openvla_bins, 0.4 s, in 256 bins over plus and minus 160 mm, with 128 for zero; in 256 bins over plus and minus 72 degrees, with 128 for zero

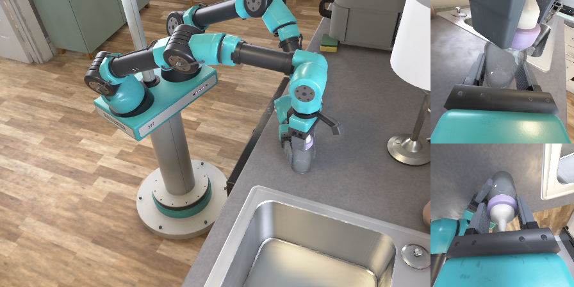R 250 -14 1133, 10 71 70, -56 62 -55, 52. L 255 30 1191, 9 76 -64, -99 13 1, 57. Camera 939, -10 -70 -70

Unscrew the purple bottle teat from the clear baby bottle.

125 107 108 128 128 128 119 128 128 128 128 128 128 133
